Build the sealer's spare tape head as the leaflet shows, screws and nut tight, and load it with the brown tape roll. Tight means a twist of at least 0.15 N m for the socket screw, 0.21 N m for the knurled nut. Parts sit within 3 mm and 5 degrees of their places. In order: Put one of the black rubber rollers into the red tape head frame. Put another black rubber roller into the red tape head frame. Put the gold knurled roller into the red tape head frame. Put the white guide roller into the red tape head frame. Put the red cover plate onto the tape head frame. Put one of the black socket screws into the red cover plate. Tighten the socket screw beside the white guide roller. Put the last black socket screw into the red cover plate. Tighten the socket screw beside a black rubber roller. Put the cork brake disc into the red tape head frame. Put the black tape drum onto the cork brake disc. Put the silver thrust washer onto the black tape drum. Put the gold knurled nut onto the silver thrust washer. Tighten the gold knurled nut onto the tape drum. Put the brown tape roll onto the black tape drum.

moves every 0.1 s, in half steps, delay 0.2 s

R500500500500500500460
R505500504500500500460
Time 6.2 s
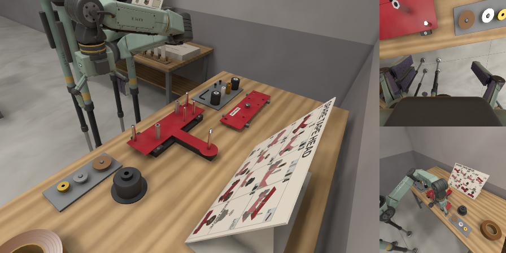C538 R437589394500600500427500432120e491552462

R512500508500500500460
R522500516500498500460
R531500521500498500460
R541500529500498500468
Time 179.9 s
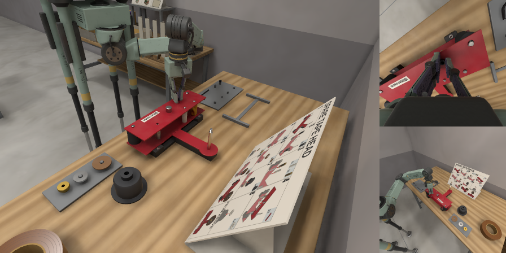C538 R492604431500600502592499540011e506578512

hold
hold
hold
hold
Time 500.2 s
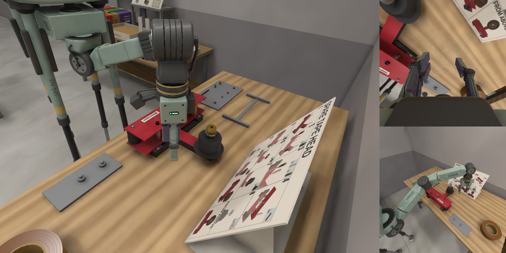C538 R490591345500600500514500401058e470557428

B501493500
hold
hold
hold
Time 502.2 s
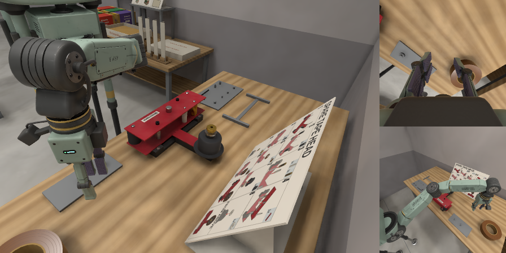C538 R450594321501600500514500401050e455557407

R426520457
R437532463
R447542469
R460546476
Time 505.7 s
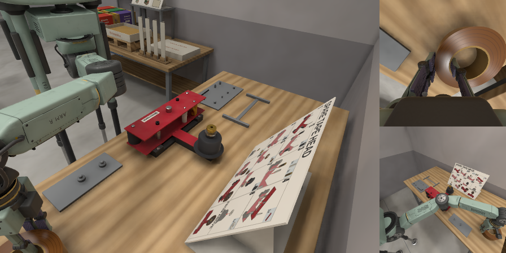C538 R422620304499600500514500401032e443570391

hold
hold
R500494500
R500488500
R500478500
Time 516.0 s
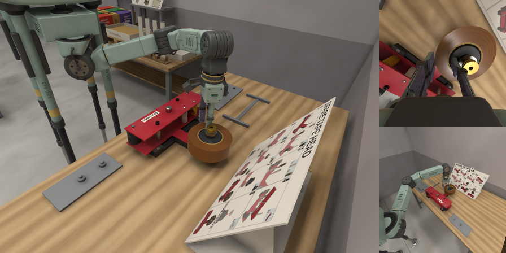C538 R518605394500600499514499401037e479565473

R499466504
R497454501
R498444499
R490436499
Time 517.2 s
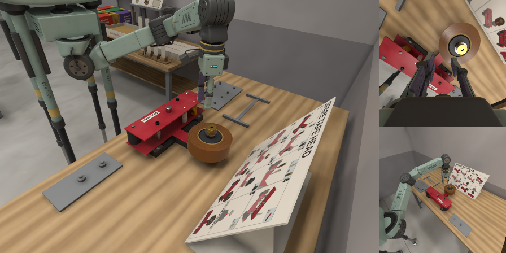C538 R513584394500600499513499401039e476555471

R414486492499508502540
R414492492501510503540
R416494492502510501540
R419494491502508501540e492484506
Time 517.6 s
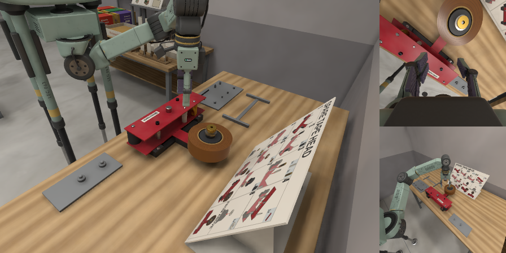C538 R495580392500600499506499400075e475552474

R425494491501508503536
R433494492501508503500
R443494493499506502500
R453494494499504502500
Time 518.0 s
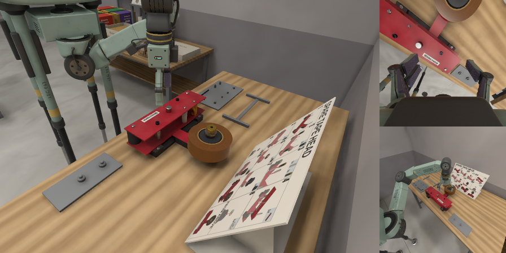C538 R480579390500600500500500400106e473550475

R463496496
R473498497502502501500
R484498499
R494498500499502502500
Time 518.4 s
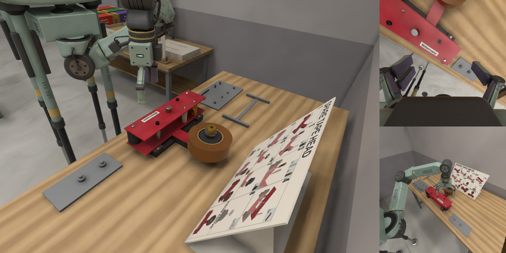C538 R470578389500600500498500400120e472548474

hold
hold
hold
hold
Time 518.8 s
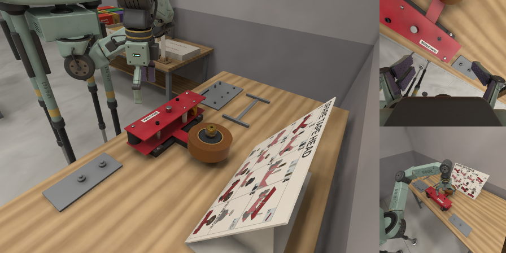C538 R469578389499600500497500400120e472548474

hold
hold
hold
hold
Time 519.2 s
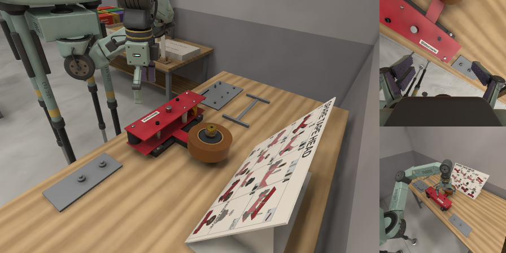C538 R469578389499600500497500400120e473548474

hold
hold
hold
hold
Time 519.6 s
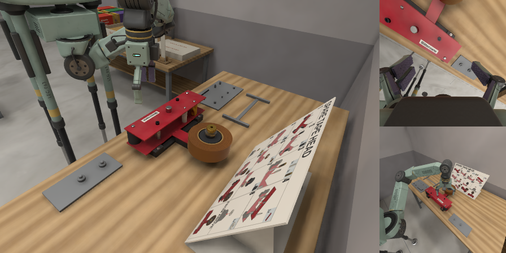C538 R469578389499600500497500400120e473548474

done
